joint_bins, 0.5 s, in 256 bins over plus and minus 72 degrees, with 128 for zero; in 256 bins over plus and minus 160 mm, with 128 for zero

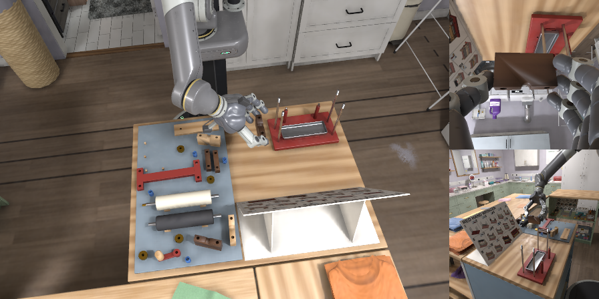R joints 13 26 11 109 22 74 130, 547 145 214, -8 66 -74, -100 -5 7, 81, tips 0 -51 176, 30 46 178, 0 53 179, -30 47 178. Torso joints 805. Base. Camera 1158 -5 1055, -54 4 -84, 13 99 -4

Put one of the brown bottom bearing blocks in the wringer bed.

121 106 137 150 141 117 140 109 128 127 128 128 128 128 128 128 128 128 128 128 129 128 128 128
